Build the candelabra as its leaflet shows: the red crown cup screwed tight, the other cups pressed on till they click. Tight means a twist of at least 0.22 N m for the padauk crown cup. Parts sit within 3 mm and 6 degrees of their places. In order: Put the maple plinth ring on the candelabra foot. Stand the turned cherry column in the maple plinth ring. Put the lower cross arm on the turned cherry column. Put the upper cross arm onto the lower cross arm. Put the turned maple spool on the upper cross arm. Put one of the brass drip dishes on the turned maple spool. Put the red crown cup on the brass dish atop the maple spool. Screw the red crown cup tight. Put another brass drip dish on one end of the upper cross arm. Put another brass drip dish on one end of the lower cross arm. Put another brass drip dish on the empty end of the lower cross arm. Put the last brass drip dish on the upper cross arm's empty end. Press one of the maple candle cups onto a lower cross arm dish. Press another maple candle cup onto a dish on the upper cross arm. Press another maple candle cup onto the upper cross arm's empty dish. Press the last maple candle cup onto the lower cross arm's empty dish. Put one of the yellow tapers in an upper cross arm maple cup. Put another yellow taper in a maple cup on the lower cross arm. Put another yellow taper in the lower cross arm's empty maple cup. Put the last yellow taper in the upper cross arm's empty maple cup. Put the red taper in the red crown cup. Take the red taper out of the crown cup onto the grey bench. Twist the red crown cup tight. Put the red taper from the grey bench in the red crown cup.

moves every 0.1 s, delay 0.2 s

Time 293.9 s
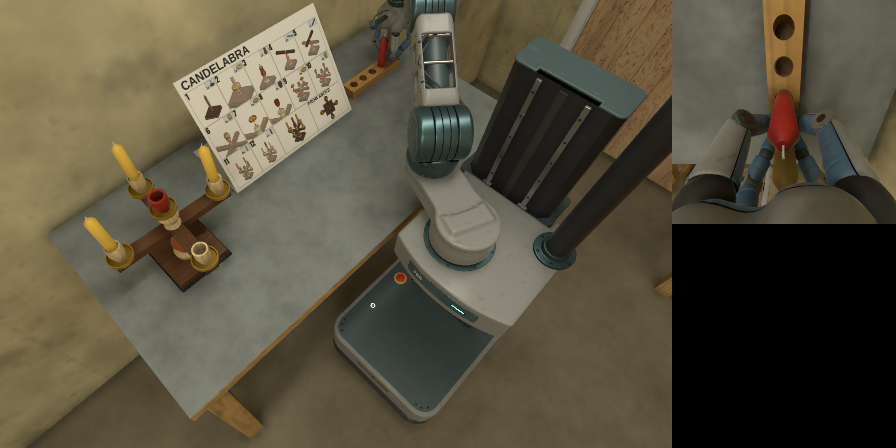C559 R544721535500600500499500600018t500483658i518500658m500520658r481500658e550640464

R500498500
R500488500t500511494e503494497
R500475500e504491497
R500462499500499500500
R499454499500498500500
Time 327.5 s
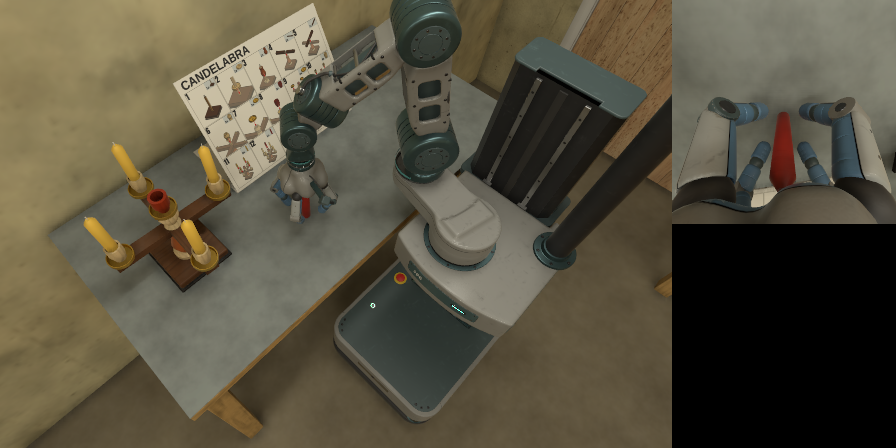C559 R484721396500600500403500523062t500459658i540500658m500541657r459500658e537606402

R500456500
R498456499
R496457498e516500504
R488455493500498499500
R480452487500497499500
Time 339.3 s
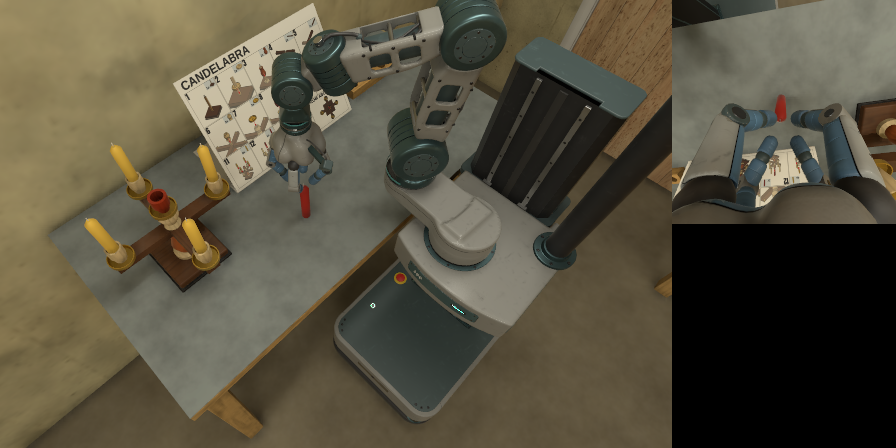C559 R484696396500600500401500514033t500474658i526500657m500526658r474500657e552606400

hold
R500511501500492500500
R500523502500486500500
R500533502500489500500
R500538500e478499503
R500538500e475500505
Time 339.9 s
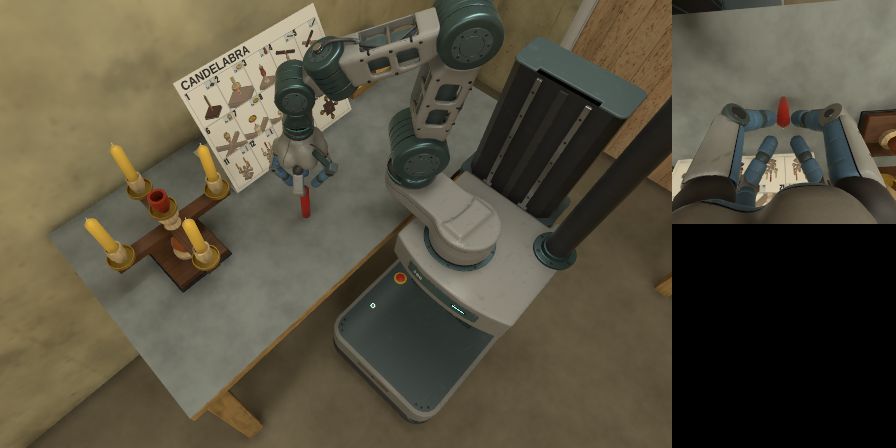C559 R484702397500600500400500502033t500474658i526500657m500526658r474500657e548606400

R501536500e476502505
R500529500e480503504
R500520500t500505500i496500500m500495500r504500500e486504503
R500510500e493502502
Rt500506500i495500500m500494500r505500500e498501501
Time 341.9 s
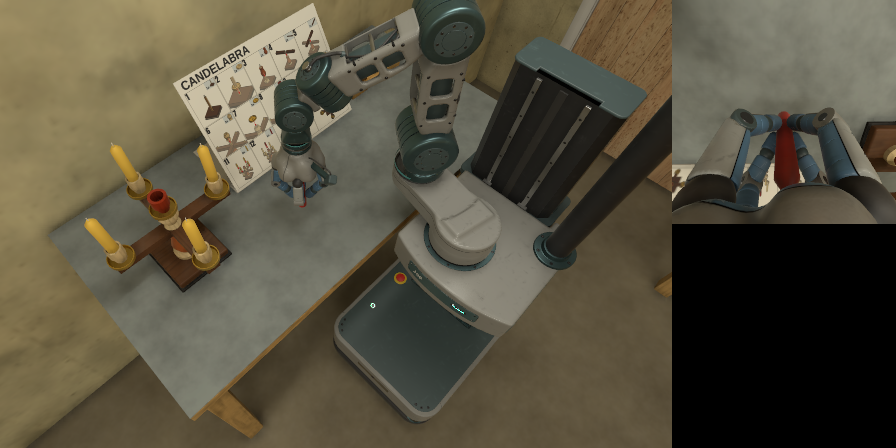C559 R481704395499600499400499500016t500483657i519500657m500518658r483500657e545605402

R472445485501499499500
R470446485t500512494
R468448484e473502491
R465451482
R461454482500499500500
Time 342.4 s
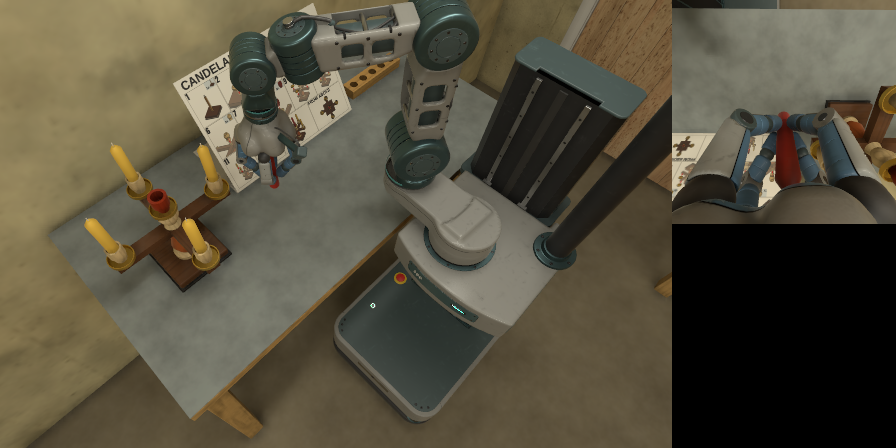C559 R466675387500600500400500499016t500483657i518500657m500518658r483500657e538606398

R455461481
R451469480
R448479480
R446488482
R446499483
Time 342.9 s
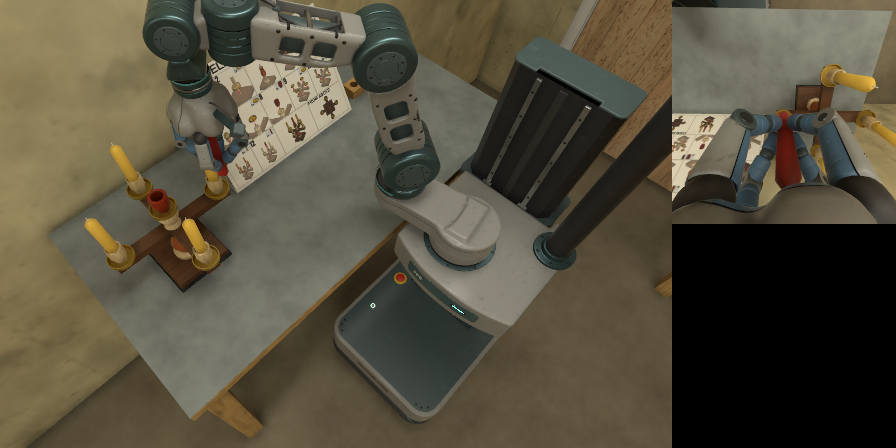C559 R443655377500600499400500498016t500483657i518500657m500518658r483500657e511610387

R447508483501499500500
R455515486
R465517490
R481510496m501480489
R493504498500500501500m501480489
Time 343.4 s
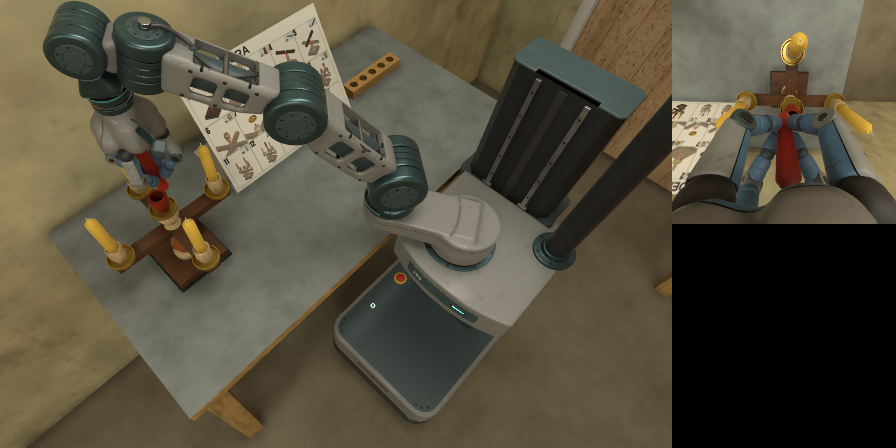C559 R419659369501600500400501497016t500483657i518500657m500518658r483500657e482626374

Rt500510496i484501492m501482491r513501494
R500500500500500501500t500508496i486501493m502485492r510501495
Ri486501493m502485492r510501495
Ri486501493m502484492r510501495
Ri486501493m502484492
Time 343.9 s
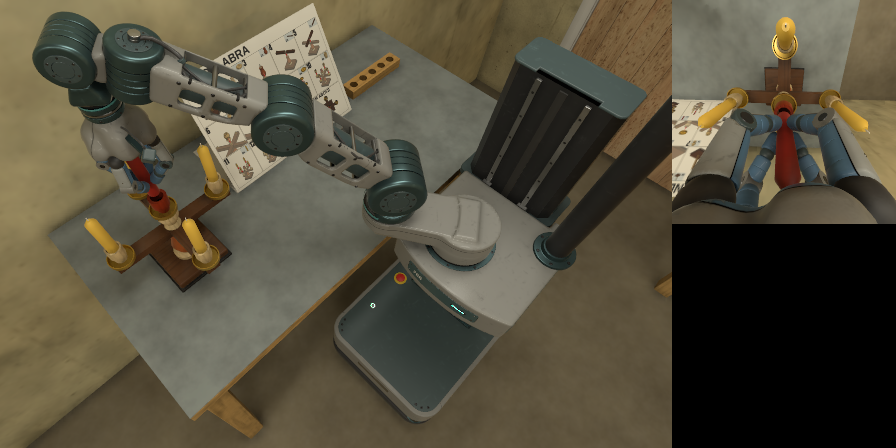C559 R417660369500600500400500497016t500483657i519500657m500518658r483500657e481627374

R500504500i486501493m502484492
R500508500i486501493m502484492
R501510501i486501493m502484492r510501494
R501509500t500510496i484501492m502482491r512501494
R501506500i484501491m502482490r513501493
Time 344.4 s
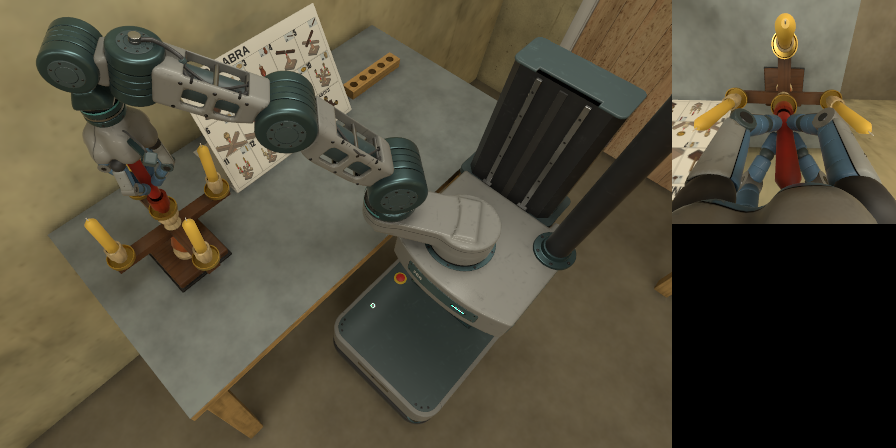C559 R417663369500600500400500497016t500483657i519500657m500518658r483500657e483626375

Rt500511495i483501491m502481490r514501493
Ri483501491m502481490r514501493
Ri483501491m502481490r514501493
R500500500i483501491m502481490r514501493
R500504500i483501491m502481490r514501493
R500508500i483501491m502481490r514501493
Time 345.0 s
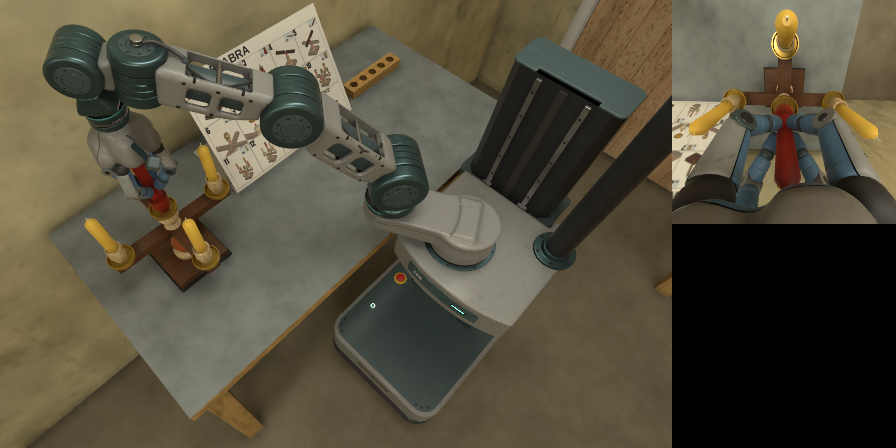C559 R417664369500600500400500497016t500483658i518500657m500518658r483500656e484625376

R500510500i483501491m502481490r514501493
R500510500t500508496i487501494m502486493r510501495
R500507500t500503499i496500498m501495498r504500498
R500502500t500499500i501500500m500501500r499500500
Rt500497500i503500500m500503500r497500500
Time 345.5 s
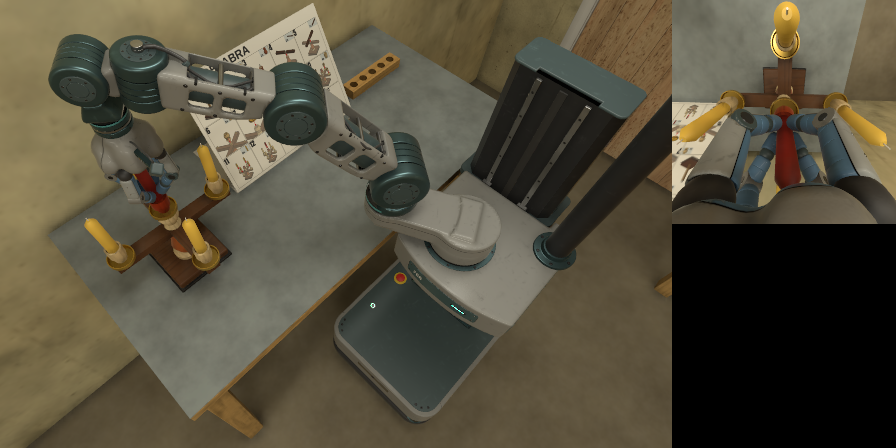C559 R417669369500600500400500497016t500483658i519500657m500518658r483500656e486624377

Rt500495500i505500500m500505500r495500500
Rt500482499i517500499m500517499r482500500
Rt500478500i520500500m500520499r479500501
Rt500484500i515500500r484500501
Rm500508500
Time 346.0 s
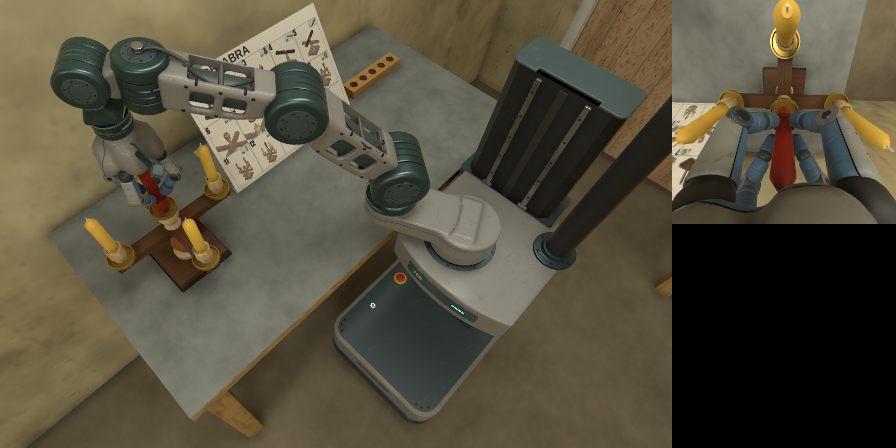C559 R417669369500600500400500497040t500470658i530500657m500529658r472500657e486624377

Rt500499500r497500500
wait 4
R501499501
R505492505
R510483510
R513478513
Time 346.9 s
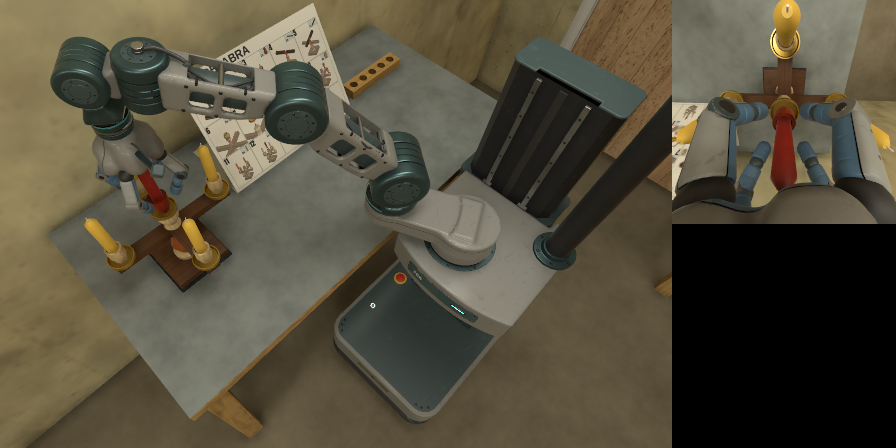C559 R417668369500600500400500497062t500459658i541500657m500541658r460500658e487623377

R513477514
R513477514
R513478514
R516481517
R518485522
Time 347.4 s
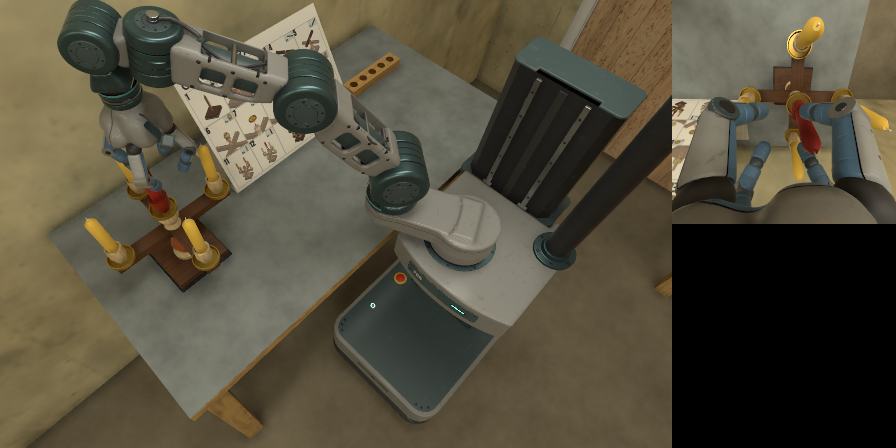C559 R424657376499600500400499497062t500459658i541500657m500541658r460500658e491620381

R524489533
R529491542
R532496549
R531500551
R529504552
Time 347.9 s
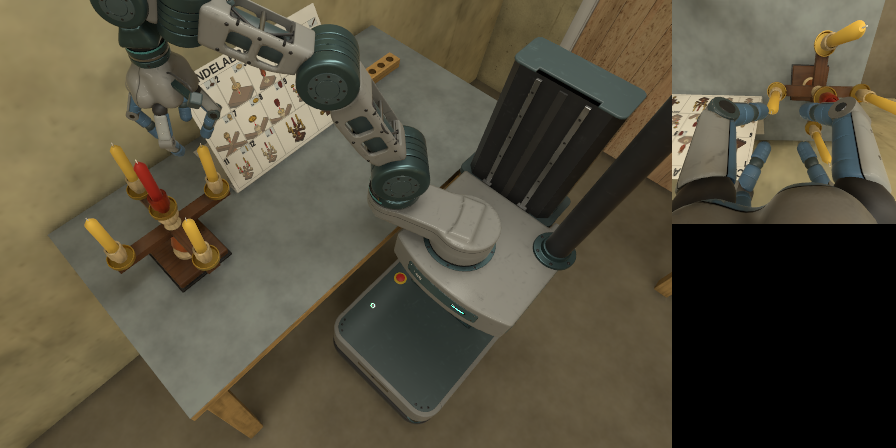C559 R436650393499600500400499497062t500459658i541500657m500541658r460500658e504613391

R527506550
R523506542
R518505531
R509503517
hold
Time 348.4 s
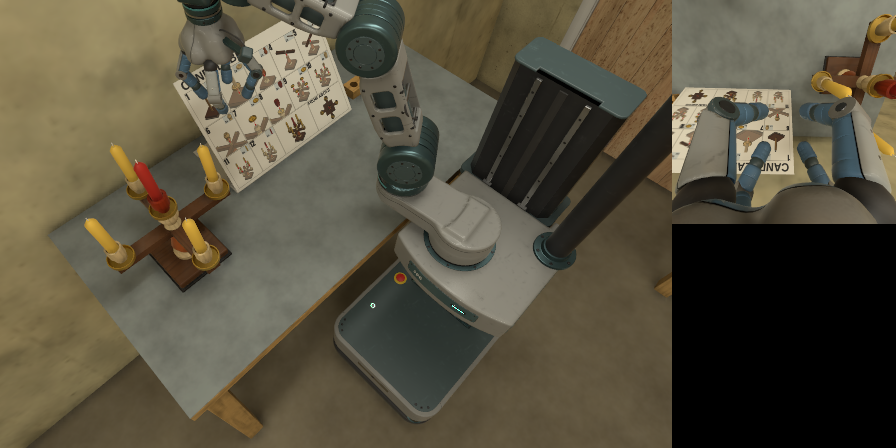C559 R450652418499600500400499497062t500459658i541500657m500541658r460500658e517610401

hold
hold
hold
hold
hold
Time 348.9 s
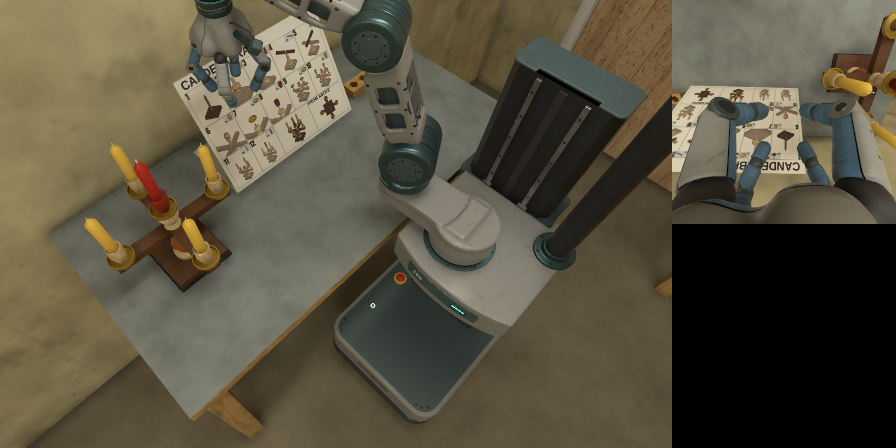C559 R451653421500600500400500497062t500459658i541500657m500541658r460500658e518610402

hold
hold
hold
hold
hold
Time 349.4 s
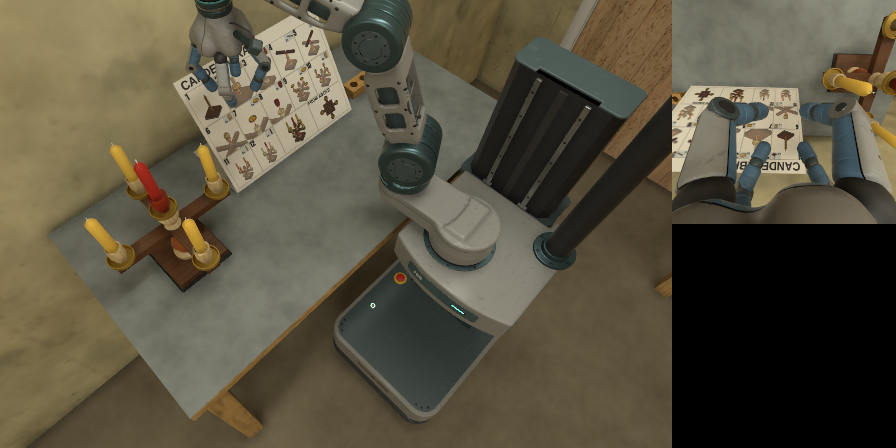C559 R451653421500600500400500497062t500459658i541500657m500541658r460500658e518610402

hold
hold
hold
hold
hold
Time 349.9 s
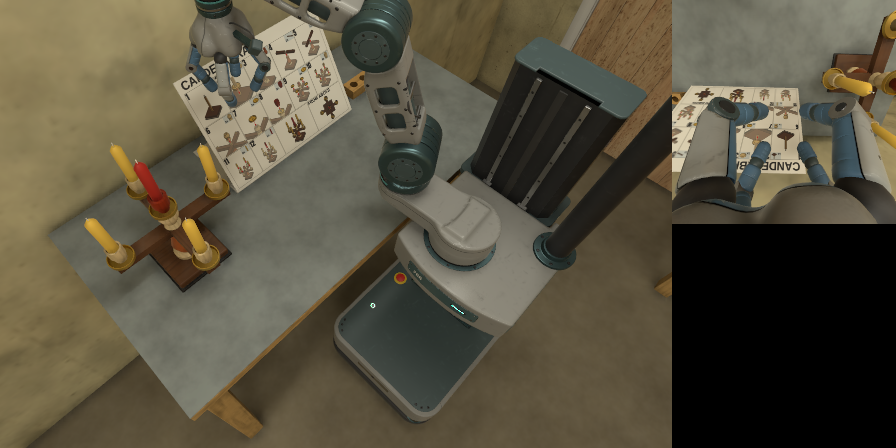C559 R451653421500600500400500497062t500459658i541500657m500541658r460500658e518610402

done
